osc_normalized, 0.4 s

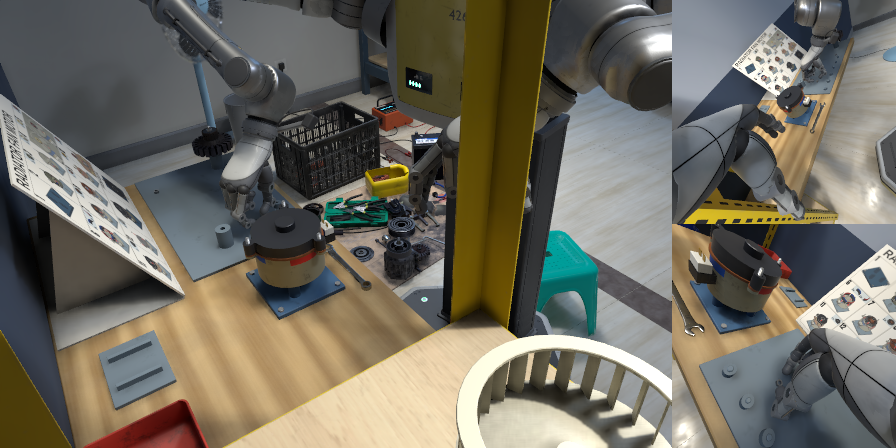R 471 -144 12, 0 0 -100, 97 25 0, 10, tips 17 32 122, 18 69 124, 7 47 80, -11 44 71. L 411 268 187, -1 0 -100, -61 79 0, 104, tips 9 10 133, 26 -112 134, 7 -112 135, -11 -43 71. Base. Camera 901 583 553, -53 -63 -56, -72 69 -8

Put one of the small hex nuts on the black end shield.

[0.000, 0.002, -0.021, 0.000, 0.000, 0.000, 0.82, 0.000, 0.000, 0.000, 0.000, 0.000, 0.000, 0.000, 0.000, 0.000, 0.000, 0.000, 0.000, 0.000, 0.000, 0.000, 0.000, 0.000, 0.000, -0.99, 0.000, 0.000, 0.000, 0.000, 0.000, 0.000, 0.000, 0.000, 0.000, 0.000, 0.000, 0.000, 0.000, 0.000, 0.000]
